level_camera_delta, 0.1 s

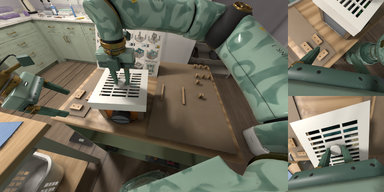R -86 252 288, -1 100 0, 100 1 -7, 35. L -291 284 209, 48 85 22, 42 0 -91, 100. Base. Head -17 50. Camera 1261, 0 77 64, 100 0 0

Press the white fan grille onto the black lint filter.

R501513500500500499465 L500500501500500500500 B500500500
